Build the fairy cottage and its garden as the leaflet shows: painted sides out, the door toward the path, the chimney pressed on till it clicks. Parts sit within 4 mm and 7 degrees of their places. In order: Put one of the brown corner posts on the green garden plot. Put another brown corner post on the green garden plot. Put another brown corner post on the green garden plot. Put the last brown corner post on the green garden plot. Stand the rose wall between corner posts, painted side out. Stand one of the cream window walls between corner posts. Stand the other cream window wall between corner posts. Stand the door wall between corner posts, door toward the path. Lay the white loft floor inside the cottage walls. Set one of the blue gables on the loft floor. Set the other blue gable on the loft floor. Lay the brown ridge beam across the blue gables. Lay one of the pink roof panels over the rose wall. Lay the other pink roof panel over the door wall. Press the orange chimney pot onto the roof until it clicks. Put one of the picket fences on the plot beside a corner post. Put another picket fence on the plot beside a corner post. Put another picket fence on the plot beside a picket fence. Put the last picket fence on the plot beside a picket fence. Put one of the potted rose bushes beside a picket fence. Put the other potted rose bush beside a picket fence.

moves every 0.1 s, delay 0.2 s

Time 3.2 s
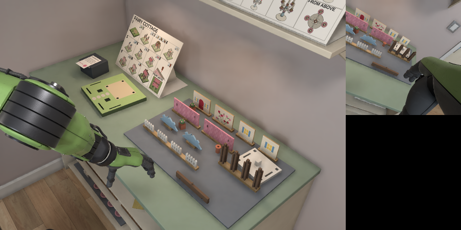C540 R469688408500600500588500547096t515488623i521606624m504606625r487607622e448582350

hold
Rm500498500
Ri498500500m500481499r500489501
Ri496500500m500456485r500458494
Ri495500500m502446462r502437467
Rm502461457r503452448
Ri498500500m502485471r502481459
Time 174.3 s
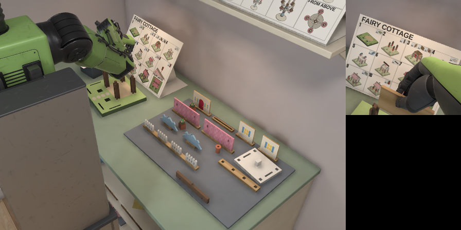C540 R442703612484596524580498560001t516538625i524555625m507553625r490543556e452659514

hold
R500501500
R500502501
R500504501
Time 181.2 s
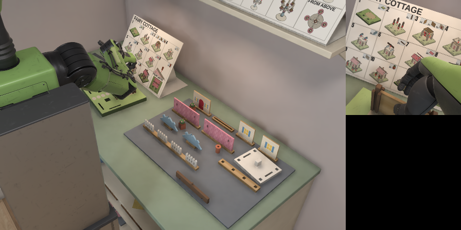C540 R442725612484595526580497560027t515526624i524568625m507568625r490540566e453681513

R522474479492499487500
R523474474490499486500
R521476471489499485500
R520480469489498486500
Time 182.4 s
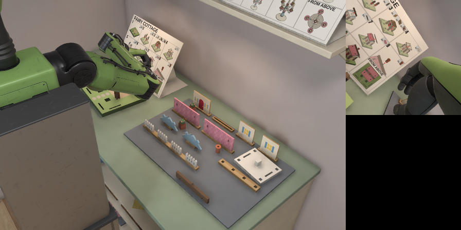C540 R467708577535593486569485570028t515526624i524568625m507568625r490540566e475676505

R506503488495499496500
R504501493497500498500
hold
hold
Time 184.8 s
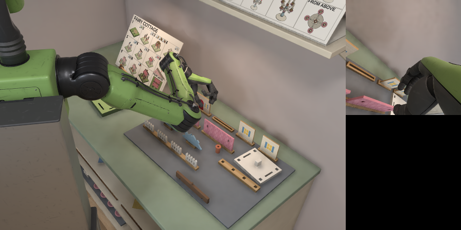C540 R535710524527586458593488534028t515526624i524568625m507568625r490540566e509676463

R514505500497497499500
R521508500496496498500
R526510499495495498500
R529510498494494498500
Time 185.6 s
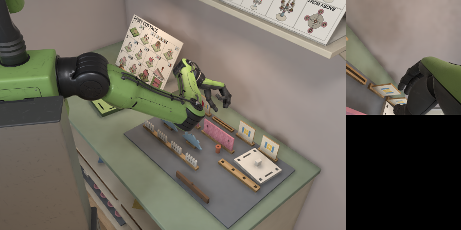C540 R551716523535580451588489545028t515526624i524568625m507568625r490540566e512673461

R530506493494495498500
R529505492494495498500
R529504492495494498500
R529504491494494497500
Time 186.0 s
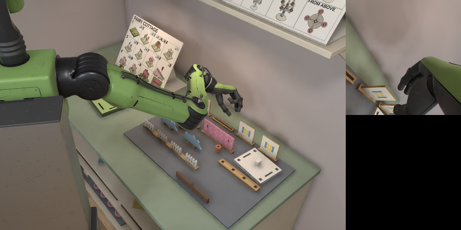C540 R564719520541574447584491553028t515526624i524568625m507568625r490540566e514671460

R528504490494495498500
R524508491496495499500
R518512493498496500500
R510514496499497501500
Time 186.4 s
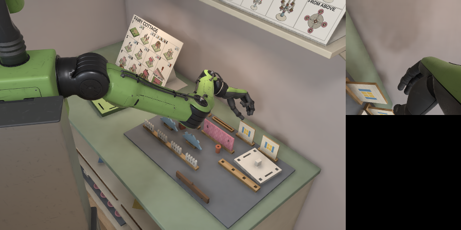C540 R577720516547569444580494560028t515526624i524568625m507568625r490540566e516669459

R503513499500498502500
R500508500
R499503500
hold
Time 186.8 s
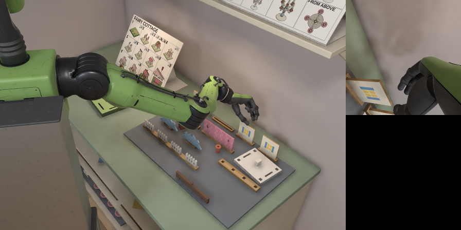C540 R580726515548569445577496563028t515526624i524568625m507568625r490540566e515669459

hold
hold
R500506500501500501500
R500511499501499502500
R500515499501499502500
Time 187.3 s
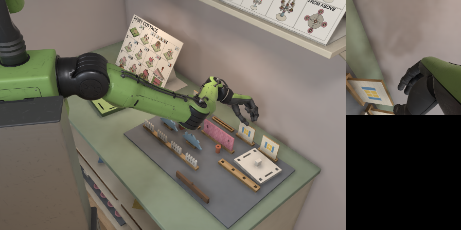C540 R580726515548569446577496563028t515526624i524568625m507568625r490540566e515670459

R500515500501499503500
R500514500501499503500
R499511500501499502500
R499506500501499501500
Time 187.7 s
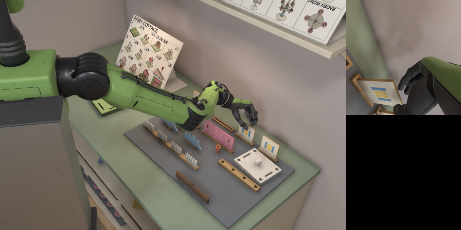C540 R580733515546572447577498564028t515526624i524568625m507568625r490540566e514672459

R500502500
hold
hold
Rt500504500i500496500m500496500
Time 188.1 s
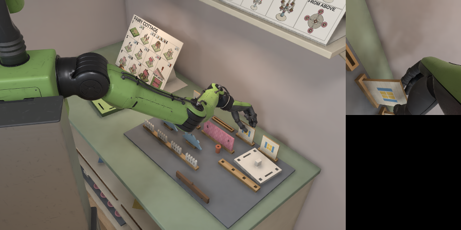C540 R580735515545573448576499565028t515526624i524568625m507568625r490540566e513673460

Ri500495500m500495500
Rt500504500i500495500m500495500
Rt500504500i500495500m500495500
Ri500495500m500495500
Rt500503500i500495500m500495500
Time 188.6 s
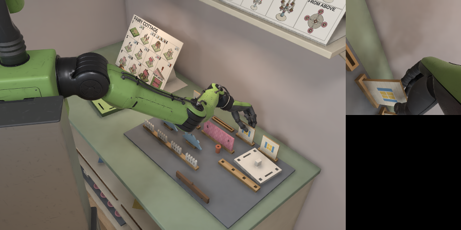C540 R580735515545573449576499565019t515530624i524564625m507564625r490540566e513673460

Rt499503500i500495500m500495500
Rt499504500i500495500m500495500
Rt500504500i500495500m500495500
Rt500504500i500494500m500495500
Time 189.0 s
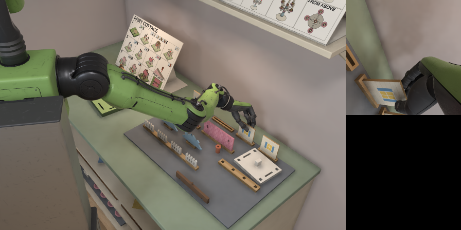C540 R580735515545573449576499565009t515534624i524557626m507557625r490540566e513673460

Rt500503499i499498499m499499499
Rt501510497i498496498m499497498r500501498
Rt502516494i498494496m499494496r500500497
Rt502516494i498493497r500500497
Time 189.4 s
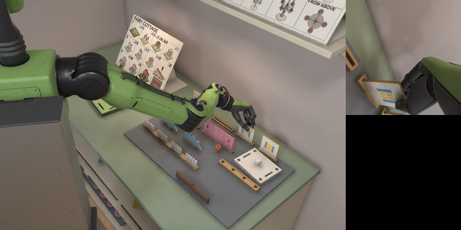C540 R580735515545573449576499565003t515535625i524553626m507553626r490540566e513673460

Rt502516494i498491497m500492496r500500497
Rr500500497
Rr500500497
Rr500501497
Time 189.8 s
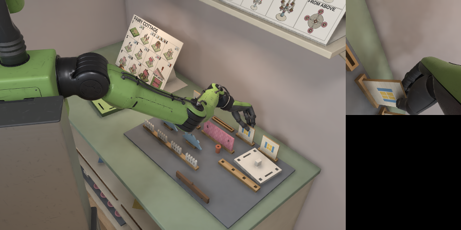C540 R580735515545573449576499565001t515538624i524554625m506554625r490540562e513673460

hold
Rr500501498
R499497500
R499493501499500499500r500501498
R498490501499501498500
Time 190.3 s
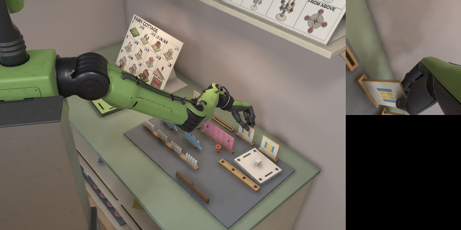C540 R580735515545573449576499565001t515537624i524553626m507553625r490541558e513673460

R498487501499501498500
R498484501498501497500
R497481502498501497500
R497483501498501498500
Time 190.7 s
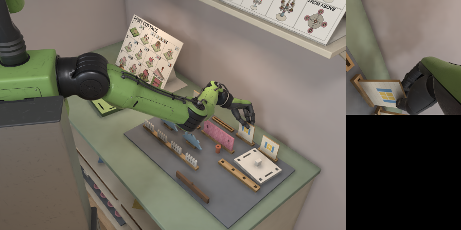C540 R580731515546571447576498564001t515537624i524553626m507554625r490542556e514672459

R498487501498501498500
R499493501
hold
hold
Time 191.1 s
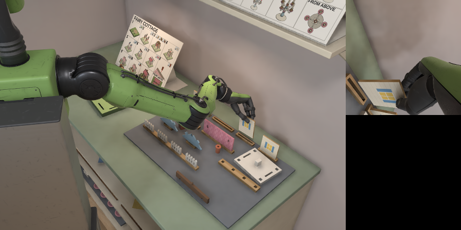C540 R579725516548568445577497564001t515537624i524553626m507554625r490542556e515669459

hold
R496497506500499500500
R491493513500497501500
R485487522500494502500
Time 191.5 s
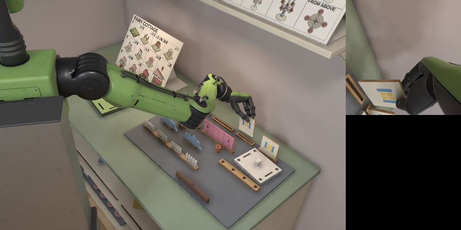C540 R579724516548568445577497564001t515537624i524553626m507554625r490542556e515669459

R481482529499492502500
R477476534499490502500
R474472536499489502500
R473468536499489502500
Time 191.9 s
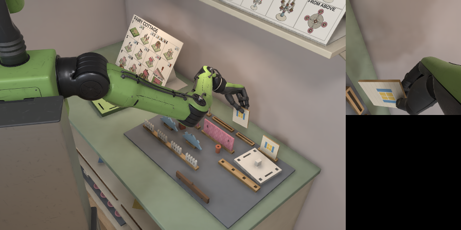C540 R573718526552569449571499571001t515537624i524553626m507554625r490542556e515669462

R474466535500489502500
R475465532500489501500
R475465528500489500500
R478468523500490500500
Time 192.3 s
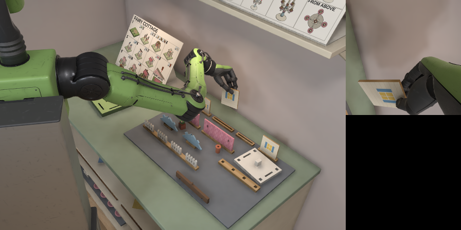C540 R562704542557570457558502581001t515537624i524553626m507553625r490542556e513669468

R483472518500492499500
R488479513500494499500
R492486509500496500500
R495493505500498500500
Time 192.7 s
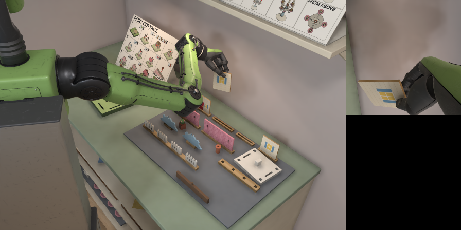C540 R554691551563569466547501588001t515537624i524553626m507553625r490542556e511668473

hold
hold
hold
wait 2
B496500508
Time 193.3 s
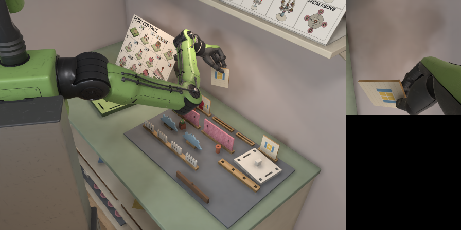C540 R552689553564569467544501590001t515537624i524553626m507553625r490542556e510668475

B490500521
B482499538
R498498499 B476499551
B470498561
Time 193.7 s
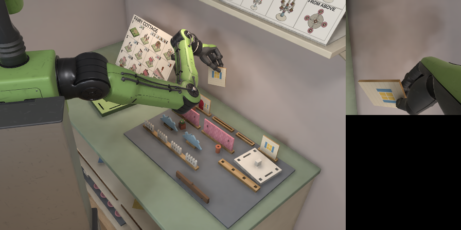C540 R547689556565569470541501591001t515537624i524553626m507553625r490542556e509668476

B467498569
B465498573
B465498572
R499500500 B467498569
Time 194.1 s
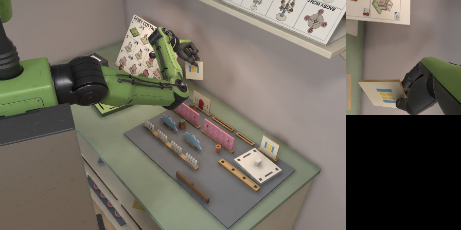C540 R521689567570569483523501597001t515537624i524553626m507553625r490542556e500668481

B471498562
R499500501 B475499552
R500500501500500500500 B482499537
R501500501 B489499523
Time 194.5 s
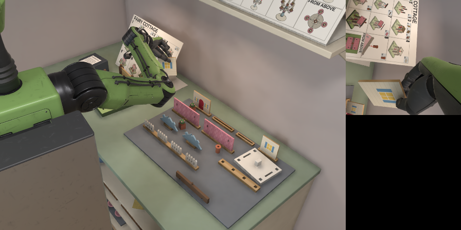C540 R493688573572569497503501600001t515537624i524553626m507554625r490542556e488668485

R501501501
R501501501
hold
R500500500
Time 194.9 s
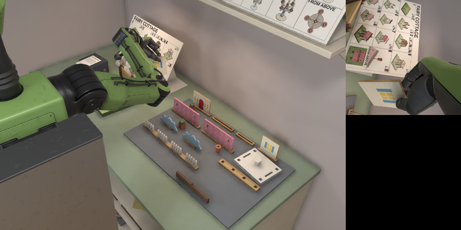C540 R485689574572569501498501600001t515537624i524553626m507554625r490542556e484668486

hold
hold
hold
R500500500500500500500 B500500500
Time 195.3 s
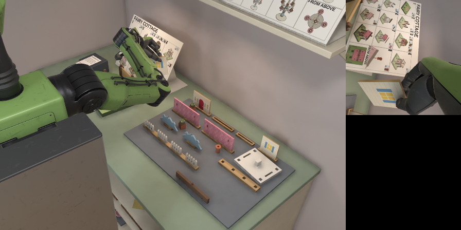C540 R485689574572569500498501600001t515537624i524553626m507554625r490542556e484668486

R500497500e500497500
R500491500e500491500
R500486499e500487500
R499488499e500488500
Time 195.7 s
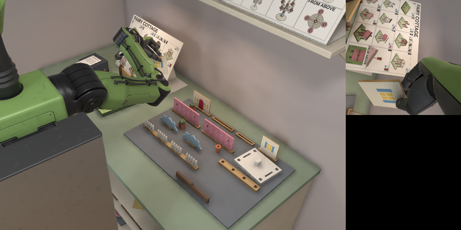C540 R485688574572569500498501600001t515537624i524553626m507554625r490542556e484667486

R500494499
R500499500
Rt501515495r500501500
hold
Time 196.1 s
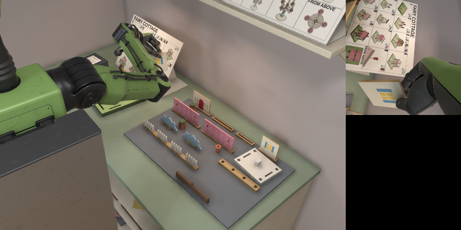C540 R485684574572569500498501600001t515537624i524553626m507554625r490542556e484663486

hold
R494502502500498500500
R489505506499495501500
R485508508499493501500
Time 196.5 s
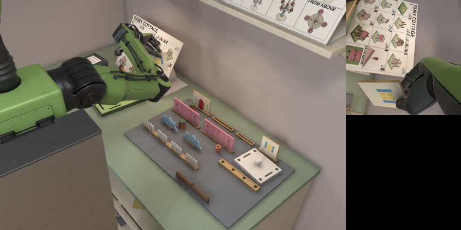C540 R485684574572569501498501600001t515537624i524553626m507553625r490543556e484663486

R483509509499493502500
R482508510500492502500
R481508510500492502500
R481508509500492501500
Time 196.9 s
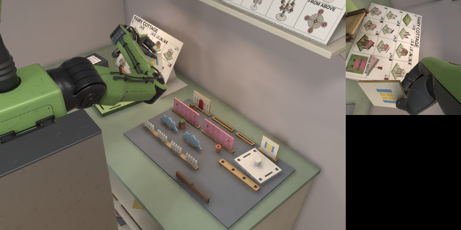C540 R479688578570571506488503599001t515537624i524553626m507553625r490543556e481665486

R480508509500492501500
R480507509500492501500
R480507509500492501500
R479505508501492501500
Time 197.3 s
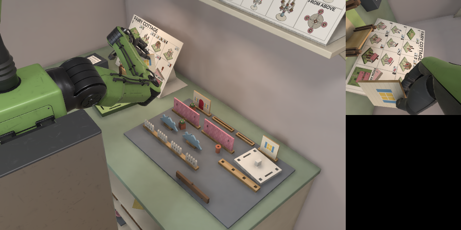C540 R471691582568572515476502597001t515537624i524553626m507553625r490543556e476668487

R479506508501492501500
R479505508501492501500
R478505508501493501500
R478504507501493501500
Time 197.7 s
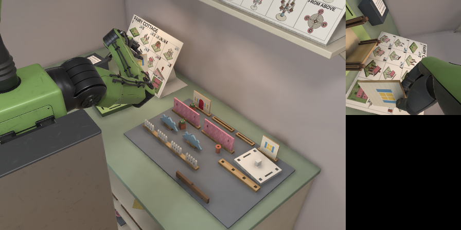C540 R462694586565573523465501594001t515537624i524553626m507553625r490543556e471671488

R478504507502493501500
R478502507502492501500
R478503507502493501500
R478503506502493501500
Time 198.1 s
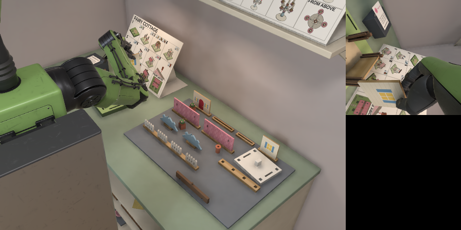C540 R453695590561573531455499590001t515537624i524553626m507553625r490543556e465672488

R479505506502493501500
R485510504501495501500
R492516502500497501500
R498517501500498501500
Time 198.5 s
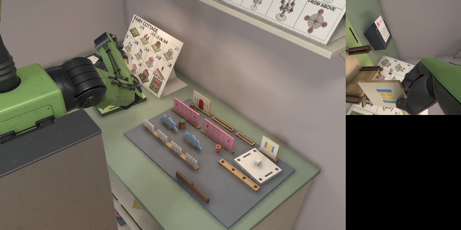C540 R444697593556573539447496585001t515537624i524553626m507553625r490543556e460674489

R500514500
R499508500
R499503500
hold
